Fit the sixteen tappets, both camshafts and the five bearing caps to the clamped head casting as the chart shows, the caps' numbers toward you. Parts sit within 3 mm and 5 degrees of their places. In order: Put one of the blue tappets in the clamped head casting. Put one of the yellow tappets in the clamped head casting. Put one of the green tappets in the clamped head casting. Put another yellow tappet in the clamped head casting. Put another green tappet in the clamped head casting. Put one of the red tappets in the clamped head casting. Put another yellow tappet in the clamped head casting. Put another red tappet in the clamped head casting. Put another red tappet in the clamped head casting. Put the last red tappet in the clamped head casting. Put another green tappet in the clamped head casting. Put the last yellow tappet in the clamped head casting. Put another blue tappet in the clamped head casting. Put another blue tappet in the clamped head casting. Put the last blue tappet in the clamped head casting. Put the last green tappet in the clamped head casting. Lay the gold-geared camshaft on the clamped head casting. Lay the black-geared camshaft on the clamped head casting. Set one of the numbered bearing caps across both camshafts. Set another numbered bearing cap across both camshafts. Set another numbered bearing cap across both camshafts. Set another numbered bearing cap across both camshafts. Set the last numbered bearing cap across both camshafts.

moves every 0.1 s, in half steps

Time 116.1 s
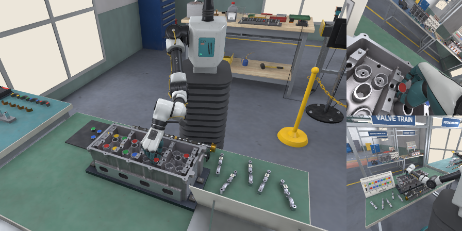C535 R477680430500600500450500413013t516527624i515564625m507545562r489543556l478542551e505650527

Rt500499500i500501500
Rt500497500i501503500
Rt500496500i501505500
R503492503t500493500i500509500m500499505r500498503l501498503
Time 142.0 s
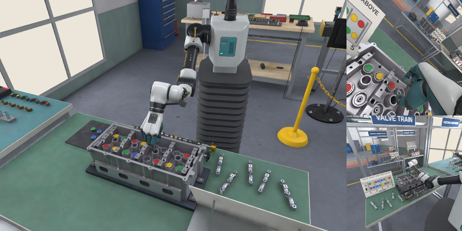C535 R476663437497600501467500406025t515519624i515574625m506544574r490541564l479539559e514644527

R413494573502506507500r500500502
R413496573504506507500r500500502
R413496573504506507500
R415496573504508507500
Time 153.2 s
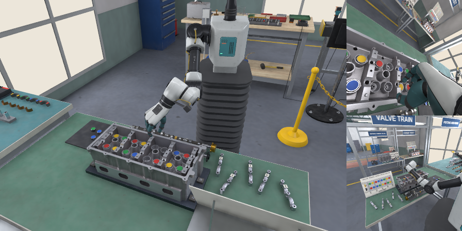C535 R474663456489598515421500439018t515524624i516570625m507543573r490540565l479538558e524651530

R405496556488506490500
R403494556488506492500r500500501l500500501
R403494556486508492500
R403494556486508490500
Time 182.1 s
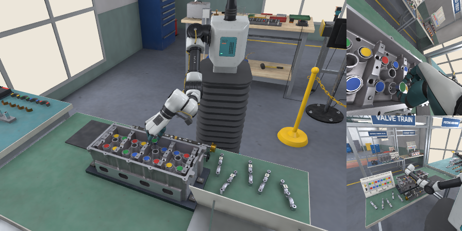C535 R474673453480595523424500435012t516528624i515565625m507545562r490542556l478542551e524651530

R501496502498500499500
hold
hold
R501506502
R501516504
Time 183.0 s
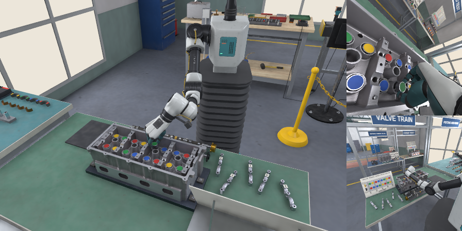C535 R474679453481596522424500435012t516528624i515565625m507545562r490542556l478542551e524653532

R504508501
R504506501
hold
R501498502t500518495r500501500
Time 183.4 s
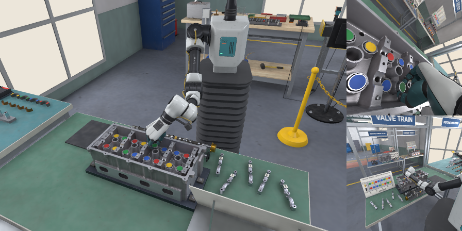C535 R474680453480595522424500435012t516528624i515565625m507545562r490542556l478542551e524654533

hold
hold
Rt501509498i502491498
Rt501500500i500500501r500499500
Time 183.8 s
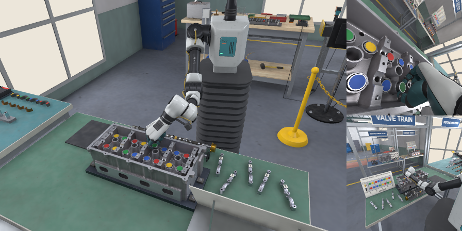C535 R474680453480596522424500435012t515528624i515565625m507545562r490543556l478542551e524654533

Rt501498500i500502500
Rt500497500i500503500
Ri500502499
R502494501
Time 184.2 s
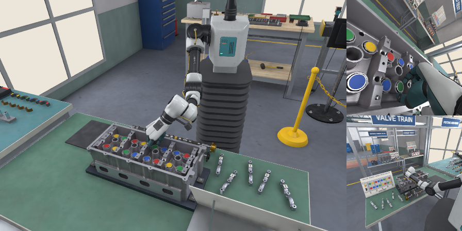C535 R474681453481596522424500435017t516525624i515568625m507545562r490542556l478542551e524654533

R504480501
R504460501m500499502r500500501l500499501
R504442501i500501500m500499506r500498503l500499504
R501432502t500499500m500500507r500499506l500499503
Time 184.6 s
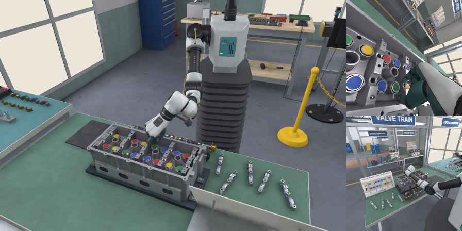C535 R474674453480596522424500435017t516524624i515569625m507544565r490541558l478541553e524652531

R501434502i500502501m500500506r500499504l501499505
R501442502m500500505r500500503l501499504
R503464503m500499504r500500502l501499504
R504484501r500500502l500500502
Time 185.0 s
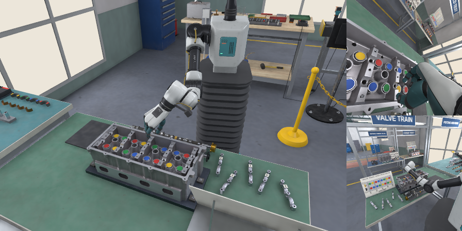C535 R474663453481596522424500435019t515524624i515571626m507544572r490540563l479539558e524649528

Rm499500502r500500502
R502496501r500500502l500500501
Rr500500502
Rt499499500i500501500m500500501
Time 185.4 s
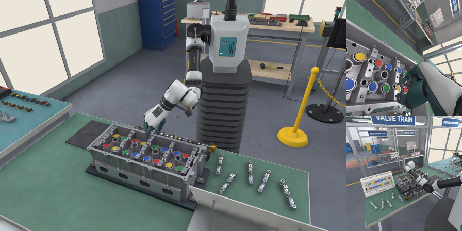C535 R474663453481596522424500435019t515524624i515571626m506543574r490540566l478539560e524648528

Rt499491502i500510502m500501511r500500503l501499501
Rt499479502i502522501m499510532r499502527l502497513
Rt500472500i503525500m498538547r497528551l499509537
Rt501474497i504522497m498559537r496553550l493540546
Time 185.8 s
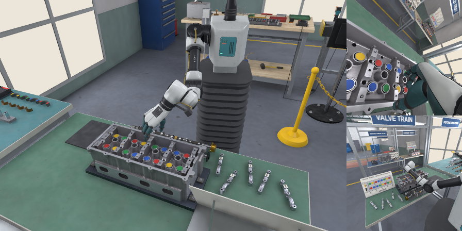C535 R474663453481596522424500435068t515499626i518596627m504566618r488553609l479540589e524648528

Ri504514497m499551516r499562525l492567525
Rm500526501r500534505l494550506
Rm500509499r501517498l499523495
Rr500507499l500508496
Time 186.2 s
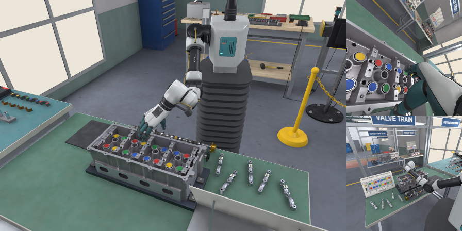C535 R474663453481596522424500435096t515488623i521606624m504606625r487603622l472600605e524648528

R510496517t500511501i500488501m500488500r500491499l501491504
R521496541499496498500m500488500r500490499l501490504
R533496566494490492500t500514501i500487501m500489500r500490499l501490504
R541496582489484487500t500512500i500488500m500488500r500489500l500489501
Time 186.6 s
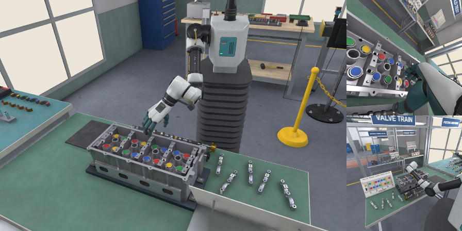C535 R479663463483597518427500431075t515502625i521591626m504593625r487593621l473590609e526654533

R544498594487478482500t500512500i500488500m500488500r500488500l500493501
R545500598485476479500t500512500i500490500m500488500r500488500l500495500
R545510598486474477500t500502500i500501500m500499500r500495500
R544528594488474476500t500508500i500497500m500499500r500495500l500496500
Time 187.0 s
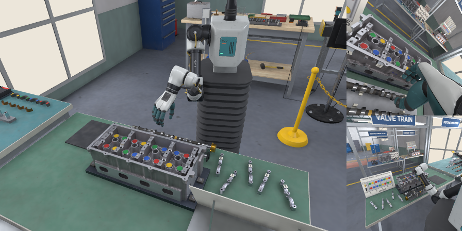C535 R489665482496600505441502419055t515512625i521582626m504582625r488580622l473582609e528667550

R539550584491472474500t500503500i500496500m500496500
R529572566491472474500t500504500i500496500
R522588548493476475500t500503500m500499500
R516600532495482480500t500511498i500494499m500498499
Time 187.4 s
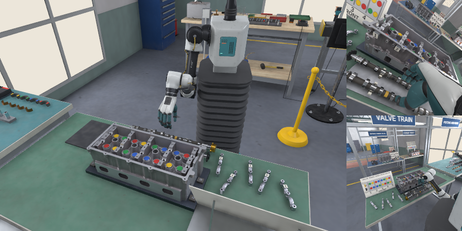C535 R495681494512599500457505410045t515518625i521578626m504578625r488577622l472580609e520676576

R510598515496488484500t499500500i500499500m500499500
R507582506
R504556501499498498500i500502500
R502528499
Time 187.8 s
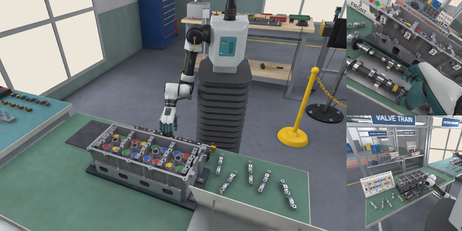C535 R496696496517599499461506408044t514518625i521577625m504577625r488577622l472580609e516677589

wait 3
R502498501
hold
R502498499
hold
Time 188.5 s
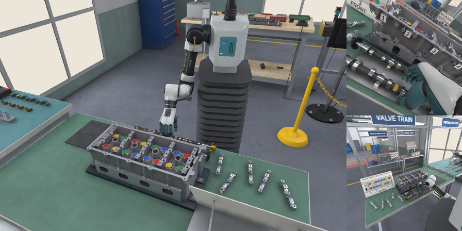C535 R495697496517599499461506408044t514517625i521577625m504577625r488577622l472580609e516677590

hold
hold
R500516500
R500534500
R502540501
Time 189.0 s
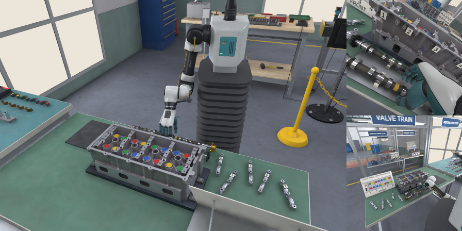C535 R495701495517599499461506408044t514517625i521577625m504577625r488577622l472580609e517678591

R502534501
R502520501
hold
hold
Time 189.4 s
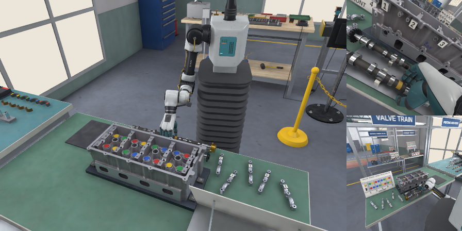C535 R495706495517599499461506408044t514517625i521577625m504577625r488577622l472580609e518678592

hold
Rt501506500i500495500m500495500r500495500l500495500
R502496499
Ri500495500m500495500r500495500l500495500
Rt500505500i500495500m500495500r500495500l500495500
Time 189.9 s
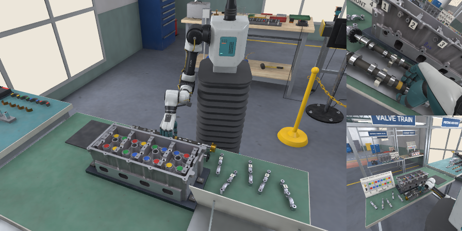C535 R495706495517599499461506408033t515523625i521571625m504572625r488572622l472574609e518678592

Rt500504500i500495500m500495500r500495500l500495500
Rt500505500i500495500m500494500r500495500l500495500
Rt500505500i500495500m500494500r500495500l500495500
Rt500505500i500495500m500500499r500495500l500495500
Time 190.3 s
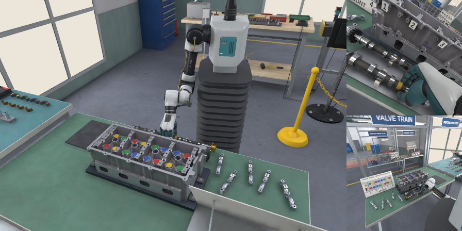C535 R495706495517599499461506408022t516529625i521565625m504567626r488565622l472567609e518678592

Rt500505500i500495500r500495500l500495500
Rt499500499i500495500r500495500l500495500
Ri500495500r500495500l500495500
Rr500495500l500494500
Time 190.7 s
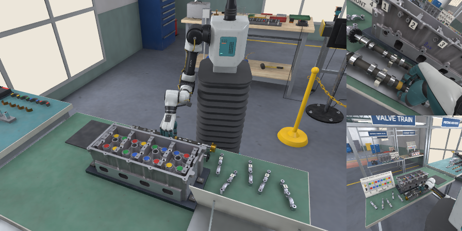C535 R495706495517599499461506408020t515529624i521560626m504569625r488559622l472562610e518678592

Rt501515496i500494498m500497499r500499500l501499500
Rt503529490i500489495m500493498l501501500
Rt504538483i499484492m501491497r500502500
Rt503535484r500498499l500498499
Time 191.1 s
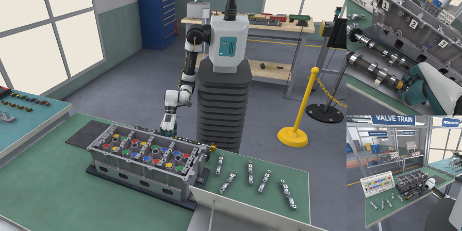C535 R496706496517599500461506408014t516534623i521559625m504568625r487560622l472563610e518678592

Rt503533485i499483493m501490497r501495498l500495499
Rr501494498
Rt503532485r500496498
Rr500498499l501497499
hold
Rt505532485
hold
Rt504532485
hold
Rt503532485
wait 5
R500486500498498501500
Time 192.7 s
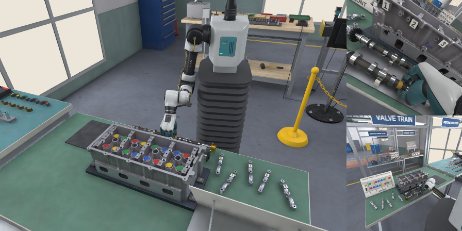C535 R496706496517599499462506408014t516534624i521558625m505567625r488558621l473562609e518678592

R502480501495492503500
R502472501495490503500
R502462499493492502500
R502446501t503531485i499485494
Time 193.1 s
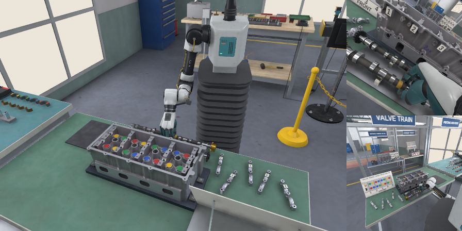C535 R495703495515599497467502405014t517534624i521559625m504567625r488558621l473561609e516677594

R501424502498498501500
R502406501t502532485
R502396501
R502392499t501531485
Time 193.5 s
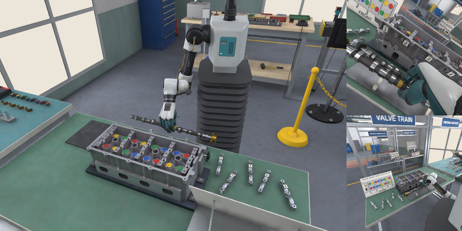C535 R495686495515599497468502405014t517535624i520560625m504568625r488558621l472561609e512677589

R501386496t500531485
R496388486
R491392473
R482406453
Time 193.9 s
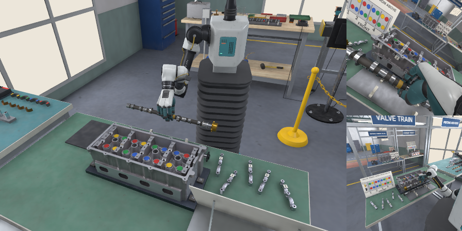C535 R493666491515599497468502405014t517535624i520560625m504568625r488558621l472561609e505673575

R476422437
R470440423
R468456416
R465470411
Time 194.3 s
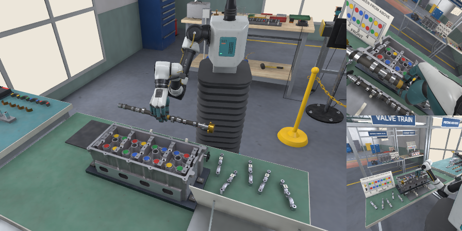C535 R486658475516599498468503405014t517535624i520560625m504568625r488558621l472561609e502665557

R463480410
R464484409
R464484409
R466484409
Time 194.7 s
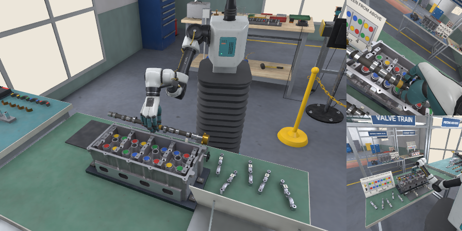C535 R478658455516599498468503405014t517535624i520560625m504568625r488558621l472561609e502656542

R465484411
R466488415
R469494425
R480504445
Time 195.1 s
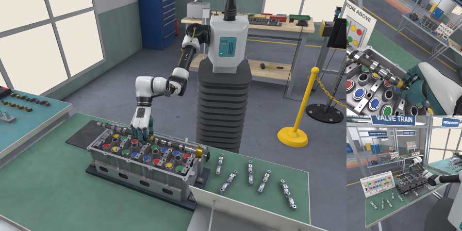C535 R471660438516599498468504405014t517535624i520560625m504568625r488558621l472561609e502643530

R490510468
R497504489
hold
hold
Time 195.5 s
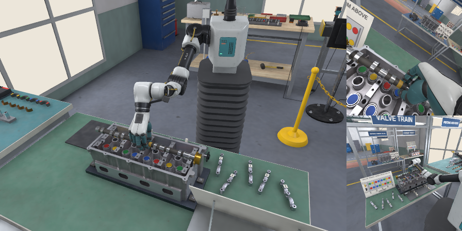C535 R470663435516599497468503405014t517535624i520560625m504568625r488558621l472561609e502641528

R503492503
R503504505
R503510505
R503506505
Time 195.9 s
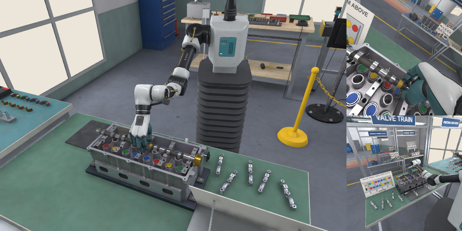C535 R470667436515599497468502405014t517535624i520560625m504568625r488558621l472561609e502643529

R503502505
R503500505
R503496503
R501494502
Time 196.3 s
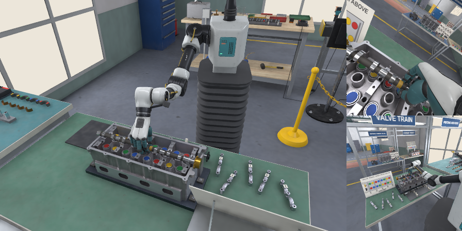C535 R470670436515599497468502405014t517535624i520560625m504568625r488558621l472561609e503644530

hold
hold
hold
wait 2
R503484505
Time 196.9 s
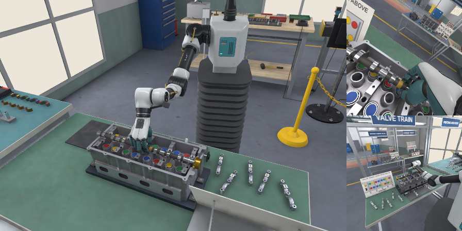C535 R470670436515599497468502405014t517535624i520560625m504568625r488558621l472561609e503644530

R505482505
hold
hold
hold
R501488502
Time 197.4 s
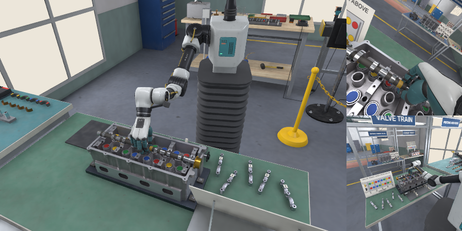C535 R470670436515599497468502405014t517535624i520560625m504568625r488558621l472561609e503644530

R501492502
R503498503
R503500503500502500500
R503500503
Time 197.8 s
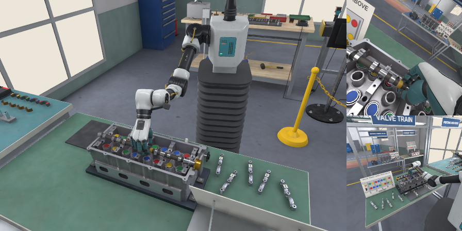C535 R470672436515599497467502406014t517535624i520560625m504568625r488558621l472561609e503645531

R501496502
R503496503504500507500
R504494501509500513500
R504496499510500515500
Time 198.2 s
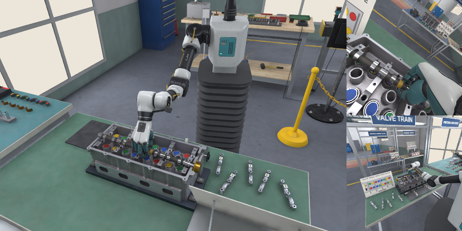C535 R470675436510599501467505406014t517535624i520560625m504568625r488558621l472561609e505645530

R504496501510500517500
R504498501512500518500
R504498501512500516500t503530485
R503496503507500510500
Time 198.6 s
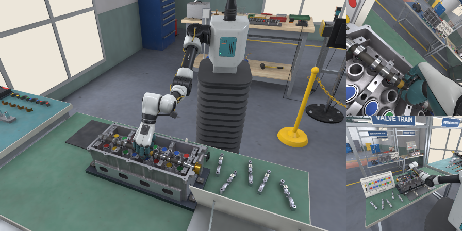C535 R470677436499600509467508406013t517535623i520559625m505568626r488559622l473561609e509642527

R501492502
Rt502530486
Rr500496498
Rr500495498
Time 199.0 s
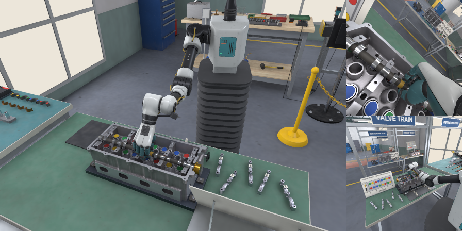C535 R470677436499600510467509406013t517535623i520559625m505568626r488560622l473561609e509642526

R501496504t500516494i500492497m500494498r500498499l500499500
Rt501500500i500499500m500499500r501500500l500501500
Rt500498500i500502500m500502500r500502500l500502500
Rt500496500i500504500m500504500r500504500l500503500
